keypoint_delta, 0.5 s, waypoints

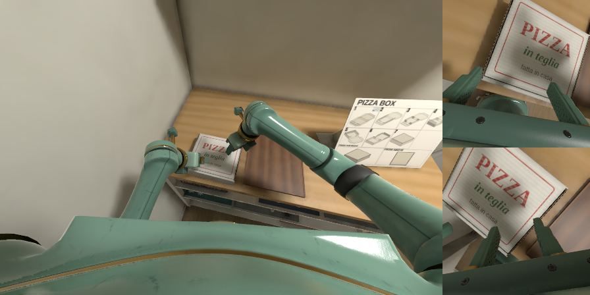R 53 493 320, -25 96 14, 80 13 58, 52. L -110 503 274, 19 87 45, 98 -15 -12, 100. Base. Camera 1512, 0 83 55, 100 0 0

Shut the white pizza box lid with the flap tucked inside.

R563474481481498502527498524 L462476549513468530519501507
